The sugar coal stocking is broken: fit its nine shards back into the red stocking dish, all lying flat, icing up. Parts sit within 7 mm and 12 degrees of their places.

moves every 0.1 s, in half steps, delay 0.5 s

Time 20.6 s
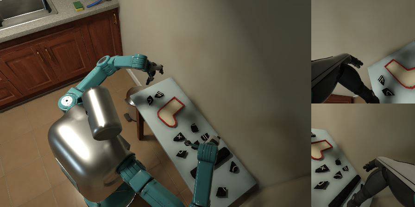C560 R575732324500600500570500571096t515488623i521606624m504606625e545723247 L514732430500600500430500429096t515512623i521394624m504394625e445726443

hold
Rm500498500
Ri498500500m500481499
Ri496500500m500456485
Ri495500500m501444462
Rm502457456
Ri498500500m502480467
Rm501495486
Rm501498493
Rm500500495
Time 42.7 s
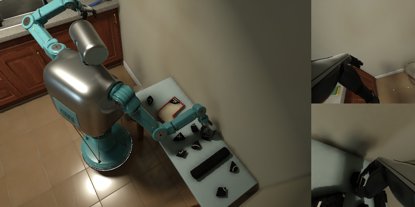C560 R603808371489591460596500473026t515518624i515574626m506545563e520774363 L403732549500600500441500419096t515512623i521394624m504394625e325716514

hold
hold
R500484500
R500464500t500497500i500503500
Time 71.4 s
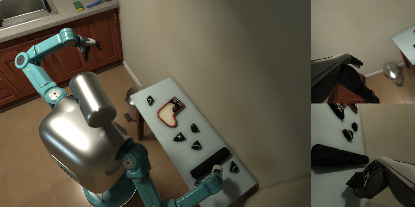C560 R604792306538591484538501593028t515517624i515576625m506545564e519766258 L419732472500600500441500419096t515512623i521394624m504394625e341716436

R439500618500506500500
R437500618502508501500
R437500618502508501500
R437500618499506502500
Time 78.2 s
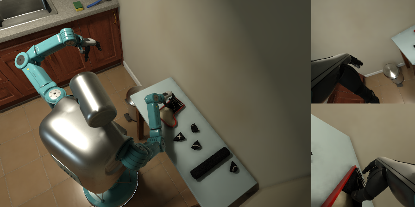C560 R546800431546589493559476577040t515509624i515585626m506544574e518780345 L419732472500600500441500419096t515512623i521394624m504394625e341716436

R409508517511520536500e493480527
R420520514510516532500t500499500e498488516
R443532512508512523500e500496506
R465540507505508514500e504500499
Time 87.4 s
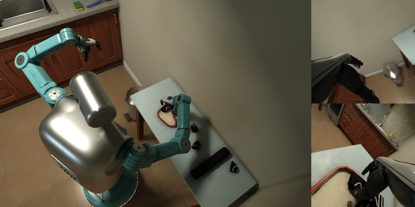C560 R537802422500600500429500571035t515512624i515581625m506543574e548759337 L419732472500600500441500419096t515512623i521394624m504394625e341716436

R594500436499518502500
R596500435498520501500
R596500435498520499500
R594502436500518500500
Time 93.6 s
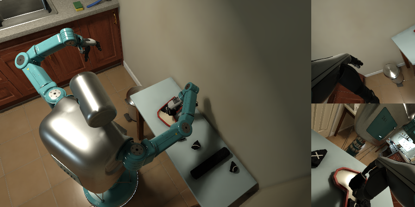C560 R544793408500600500407500464033t515513624i515579625m506545563e548743352 L419732472500600500441500419096t515512623i521394624m504394625e341716436

hold
R500502500
hold
R500500500
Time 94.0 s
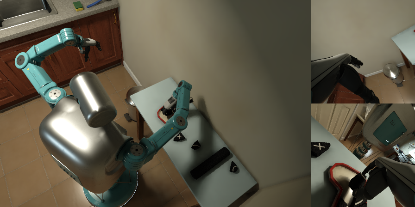C560 R540798410500600500414500449033t515513624i515579625m506545563e542742360 L419732472500600500441500419096t515512623i521394624m504394625e341716436

hold
R500500500
R500506500
R500514500t500514498
R498520501
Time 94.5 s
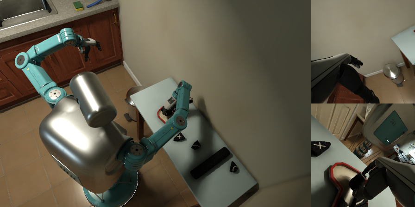C560 R540799410500600500414500449033t515513624i515579625m506545563e542742360 L419732472500600500441500419096t515512623i521394624m504394625e341716436

R498524501
R499524502
R500520500
R500514500
R500508500t500511499i501489499
R500504500t500504500i500496500
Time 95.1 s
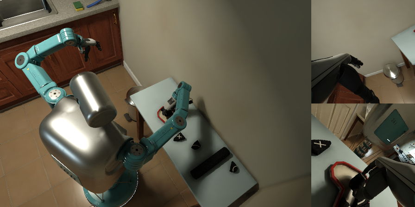C560 R540801411500600500414500449033t515513624i515579625m506545563e541743360 L419732472500600500441500419096t515512623i521394624m504394625e341716436

Rt500499500i500501500
Rt500499500i500501500
Rt500498500i500502500
Rt500498500i500502500
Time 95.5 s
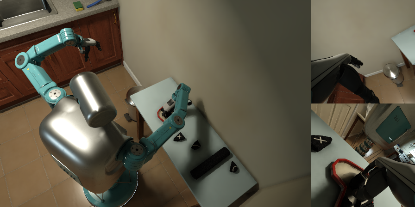C560 R540806411500600500414500449033t515513624i515579625m506545563e539744362 L419732472500600500441500419096t515512623i521394624m504394625e341716436

Rt500494500i500506500m500500502
Ri500507500m500499506
hold
Rt501498500m500500506
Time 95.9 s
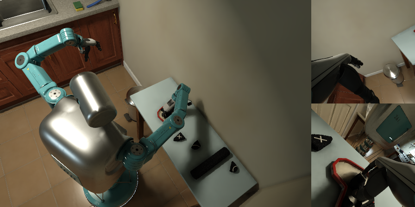C560 R540806411500600500414500449036t514512624i515580625m506545563e539745362 L419732472500600500441500419096t515512623i521394624m504394625e341716436

Rm500500506
hold
hold
R498496499507500488500m500500502
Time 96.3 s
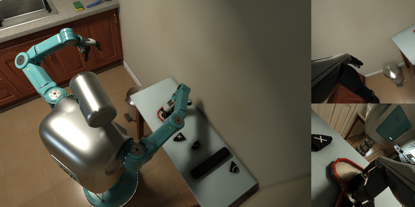C560 R540806411500600500414500449043t514507624i515586625m506544565e539745362 L419732472500600500441500419096t515512623i521394624m504394625e341716436

R497492497514500477500m500500501
R498492493515500473500
R502496492514502477500
R509498496508502486500
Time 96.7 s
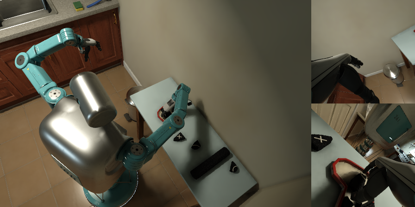C560 R540806411500600500414500449046t515505624i515588625m506544573e539745362 L419732472500600500441500419096t515512623i521394624m504394625e341716436

R515500500
R518500509
R519500515
R518500517
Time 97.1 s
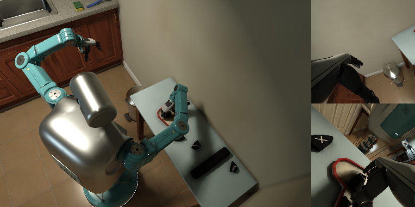C560 R540805410514599508415516450046t515505624i515588625m506544574e545746354 L419732472500600500441500419096t515512623i521394624m504394625e341716436

R517500515
R514500510
R509500506
hold
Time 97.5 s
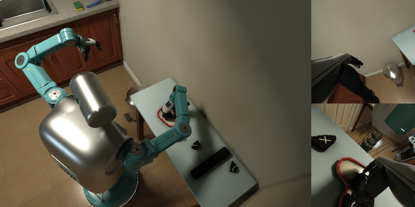C560 R543805411520597511416523451046t515505624i515588625m506544574e547746352 L419732472500600500441500419096t515512623i521394624m504394625e341716436

hold
hold
R500482500
R502464499t500498500i501502500
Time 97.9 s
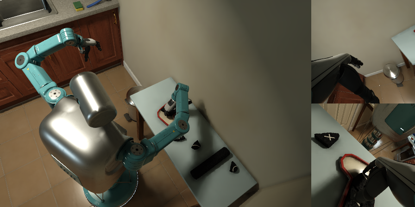C560 R546805414520597511416523451046t515505624i515588625m506544574e545744356 L419732472500600500441500419096t515512623i521394624m504394625e341716436

R509448490499498502500
R517444476499496504500e527474476
R531458452497494505500e536480458
R548480430496494507500e540490442
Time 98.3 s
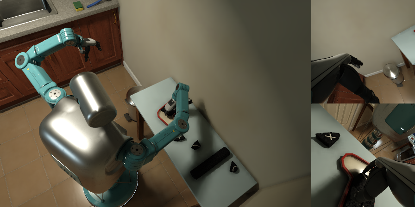C560 R547805414520597511416523451046t515505624i515588625m506544574e544744356 L419732472500600500441500419096t515512623i521394624m504394625e341716436

R561494413494492509500e543486431
R568498400493490511500e544476427
R572500395493490511500e538478427
R572500395491490510500e530476434
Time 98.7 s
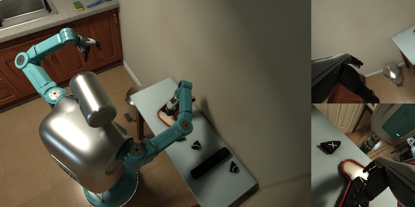C560 R549794411518598512416522450048t515504624i516590625m506544574e548740353 L419732472500600500441500419096t515512623i521394624m504394625e341716436

R570500394491490510500e523478436
R569502396491490510500e517486444
R564510407492490508500e509496457
R554520421494492507500e506502469
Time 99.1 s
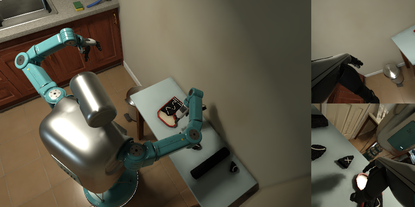C560 R562792391511599508419514444048t515503624i516590625m506544574e557736339 L419732472500600500441500419096t515512623i521394624m504394625e341716436

R538532444495494505500
R524538465495496503500
R510532484
R503520495
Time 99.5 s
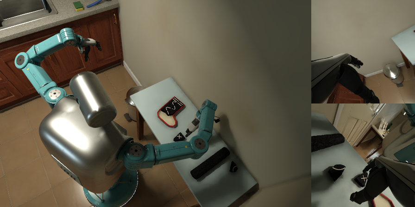C560 R577793369503600503422505437048t515503624i516590625m506544574e563732325 L419732472500600500441500419096t515512623i521394624m504394625e341716436

R500510500
hold
hold
hold
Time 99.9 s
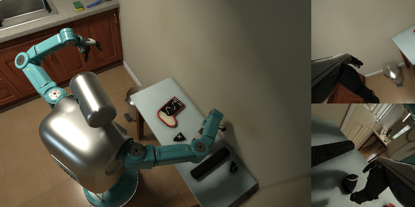C560 R584799358500600500425500434048t515503624i516590625m506544574e563734321 L419732472500600500441500419096t515512623i521394624m504394625e341716436

R502508494
R503516490500498500500
R503524488
R505528491t500503500i500497500
R502526494
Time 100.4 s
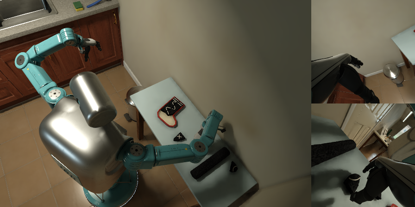C560 R584801357500600500425500434048t515503624i516590625m506544574e563735321 L419732472500600500441500419096t515512623i521394624m504394625e341716436

R501518498t500508500i500493500m500500498
R500510500t500501500i500499500m500499500
Rt500506500i500494500m500500499
Rt500499500i500501500m500500501
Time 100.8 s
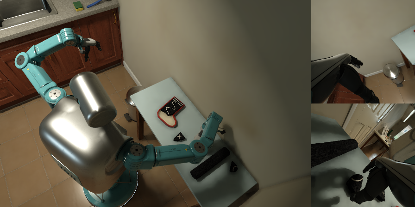C560 R584805356500600500425500433048t515503624i516590625m506544574e563736321 L419732472500600500441500419096t515512623i521394624m504394625e341716436

Rt500502500i500498500
Rt500504500i500495500
Ri500495500
Rt500504500i500495500
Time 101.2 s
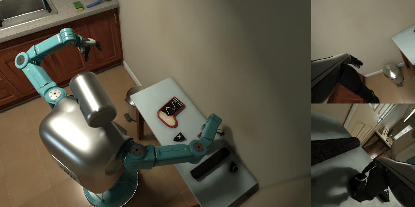C560 R585809355500600500425500433041t515508624i516585625m506543573e562738322 L419732472500600500441500419096t515512623i521394624m504394625e341716436

Rt500500501i500499500
Rt500505500i500494500m500500499
Rt501510499i501490499m500500497
Rt501514498i501487498
Rm500500497
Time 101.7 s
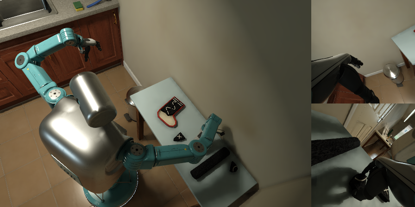C560 R584809355500600500426500433035t515512625i516580626m506544574e562738322 L419732472500600500441500419096t515512623i521394624m504394625e341716436

Rt501514498i501486498m500500497
Rm500500497
Rm500500497
hold
R500498500m500500497
R500488500
R500472500
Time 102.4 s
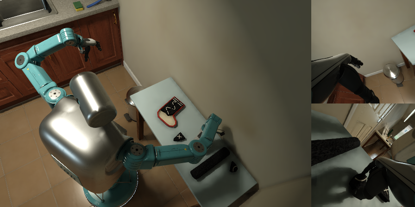C560 R584809355500600500426500433032t515514624i516578625m506544570e562738322 L419732472500600500441500419096t515512623i521394624m504394625e341716436

R500454500m500500497
R499440502
R491442510500506500500
R480452520500516500500m500501499
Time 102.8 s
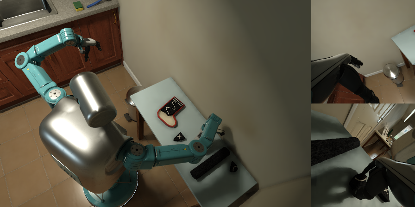C560 R584808355500600500426500433032t515514624i516578625m506544566e562738322 L419732472500600500441500419096t515512623i521394624m504394625e341716436

R463470538499532502500e501488504
R445486558499546502500
R428496574500558500500
R420500582500564500500
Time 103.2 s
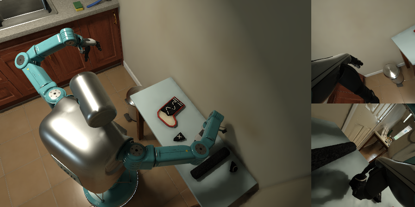C560 R584798355500600500425500434032t515514624i516578625m506544563e563735319 L419732472500600500441500419096t515512623i521394624m504394625e341716436

R417500585502568501500
R415500587501570502500e499508498
R415500587501570502500
R415500587502570501500
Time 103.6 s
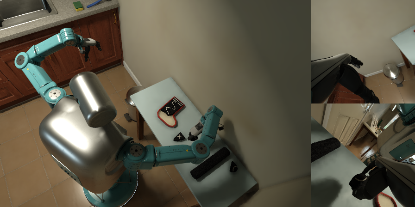C560 R575792365500600500410500455032t515514624i516578625m506545563e564732319 L419732472500600500441500419096t515512623i521394624m504394625e341716436

R415500587502570501500
R417502585502568501500e497506512
R423508579502562501500e497502520
R434514567504554501500
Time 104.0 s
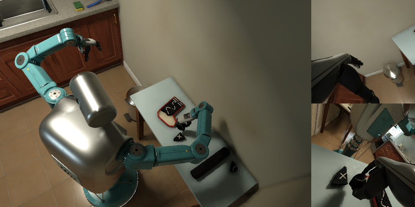C560 R557792383500600499400500504032t515514624i516578625m506545563e563735320 L419732472500600500441500419096t515512623i521394624m504394625e341716436

R454524548504538501500
R471530530502522501500
R486524515502512501500
R497516505
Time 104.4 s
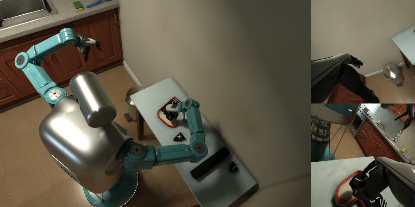C560 R540793401501600499414501551032t515514624i516578625m506545563e562737322 L419732472500600500441500419096t515512623i521394624m504394625e341716436

R500508500
R500504500
hold
hold
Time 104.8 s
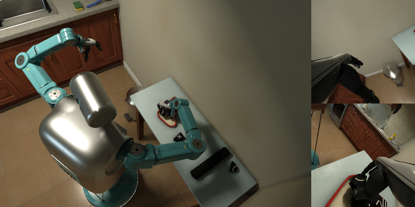C560 R531797411500600499429500571032t515514624i516578625m506545563e561739326 L419732472500600500441500419096t515512623i521394624m504394625e341716436

hold
R501500498
R499504496
R499510496
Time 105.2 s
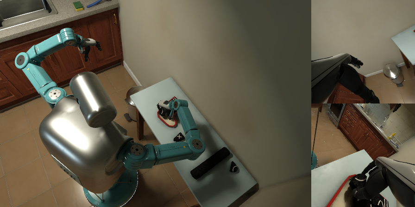C560 R531799411500600500430500571032t515514624i516578625m506545563e561740326 L419732472500600500441500419096t515512623i521394624m504394625e341716436

R501516498
R502516501
R503512503
R503514503
R502516501
R500510500
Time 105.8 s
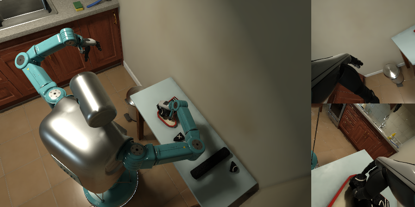C560 R530800410500600500430500571032t515514624i516578625m506545563e561740326 L419732472500600500441500419096t515512623i521394624m504394625e341716436

hold
hold
R500500500
hold
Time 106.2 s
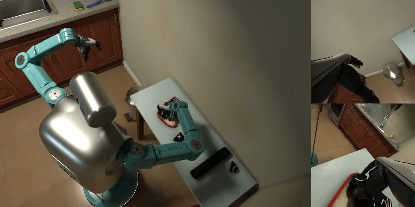C560 R531803411500600500430500571032t515514624i516578625m506545563e560742326 L419732472500600500441500419096t515512623i521394624m504394625e341716436

R500504500
R498508501
R495506503
R495504503t500510499i500490499
Rt500503500i500496500
R498500501t500499500i500501500
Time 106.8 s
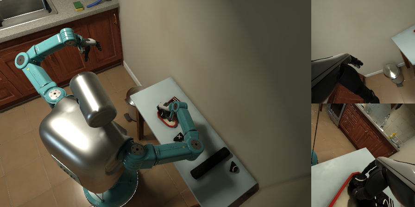C560 R531805411500600500430500571032t515514624i516578625m506545563e560742326 L419732472500600500441500419096t515512623i521394624m504394625e341716436

Rt500499500
Rt500498500i500502500
Rt500498500i500502500
Rt500495500i500506500m500500502
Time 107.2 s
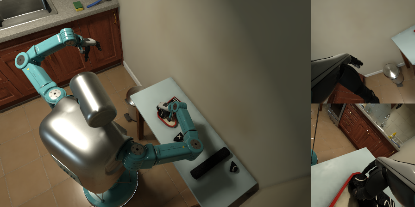C560 R530806411500600500430500571032t515514624i516578625m506545563e560743327 L419732472500600500441500419096t515512623i521394624m504394625e341716436

Rt500494500i500507500m500499506
hold
Rm500500506
Rm500500506
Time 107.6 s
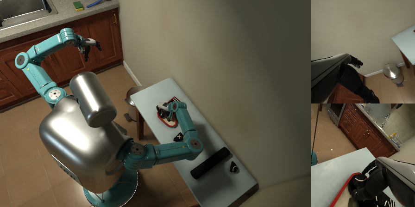C560 R530806411500600500430500571036t515512624i516581625m506545563e560743327 L419732472500600500441500419096t515512623i521394624m504394625e341716436

Rm500500505
hold
Rm500500502
hold
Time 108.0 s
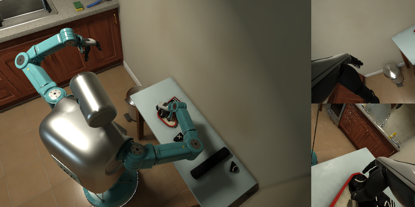C560 R530806411500600500430500571044t515506624i515587625m506544568e560743327 L419732472500600500441500419096t515512623i521394624m504394625e341716436

R500498500
R500482500
R502464499500498500500t500497500i500503500
R506448493500492500500t500492500i500509500
R510442484500482500500t500492500i500509500e510470494
R520456470500466500500t500494500
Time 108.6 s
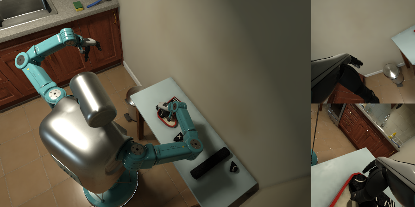C560 R530806411500600500430500571045t515505624i515588625m506544574e560743327 L419732472500600500441500419096t515512623i521394624m504394625e341716436

R530474456500450500500
R539490446498436499500
R545496440498428499500
R546500436498424499500
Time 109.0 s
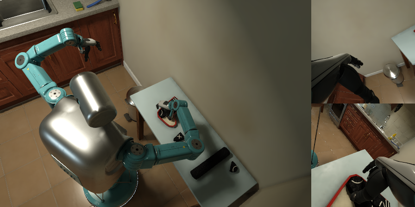C560 R531799411500600500428500570050t515503624i515591626m506544574e561740326 L419732472500600500441500419096t515512623i521394624m504394625e341716436

R546500436500424500500e499490510
R541500441498430499500e501486513
R536502450498440499500
R526502465498458499500
